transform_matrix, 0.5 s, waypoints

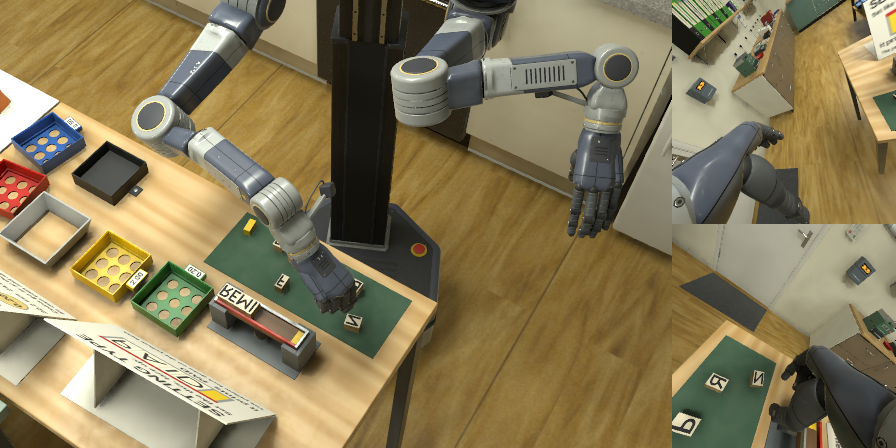R 547 6 100, 0 -1 -100, 53 85 -1, 23, tips 15 20 124, 15 74 126, 6 43 74, -10 40 66, -22 39 60. L 422 398 300, 0 0 -100, -100 0 0, 96, tips 15 12 123, 21 -106 124, 4 -106 125, -13 -107 122, -28 -104 102. Base. Camera 1327 100 1408, -59 -7 -81, -13 99 1
right matrix: -0.849 0.529 -0.004 0.547 0.529 0.849 -0.008 0.006 -0.001 -0.009 -1.000 0.100; gripper: 0.023; thumb: 0.015 0.020 0.124; index: 0.015 0.074 0.126; middle: 0.006 0.043 0.074; ring: -0.010 0.040 0.066; little: -0.022 0.039 0.060
left matrix: 0.000 -1.000 -0.002 0.422 -1.000 0.000 0.002 0.398 -0.002 0.002 -1.000 0.300; gripper: 0.096; thumb: 0.015 0.012 0.123; index: 0.021 -0.106 0.124; middle: 0.004 -0.106 0.125; ring: -0.013 -0.107 0.122; little: -0.028 -0.104 0.102
base: 0.000 0.000 0.000

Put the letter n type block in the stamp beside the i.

right matrix: -0.984 0.179 -0.002 0.541 0.179 0.984 -0.001 0.044 0.002 -0.001 -1.000 0.052; index: 0.015 0.073 0.126; middle: 0.006 0.043 0.075; little: -0.021 0.039 0.059
left matrix: 0.000 -1.000 -0.002 0.422 -1.000 0.000 0.002 0.399 -0.002 0.002 -1.000 0.299
